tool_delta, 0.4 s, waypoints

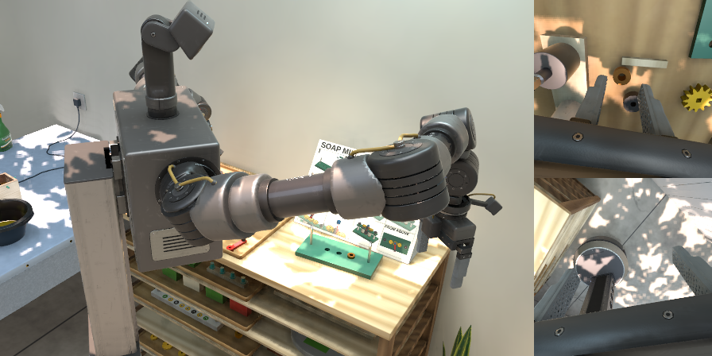R 354 656 869, 0 100 0, 30 0 -95, 110. L -232 972 1790, 0 100 0, -68 0 -73, 38. Base. Camera 1029, 1 47 88, 100 -2 0

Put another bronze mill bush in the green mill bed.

R500500500 L500499532 B500500500
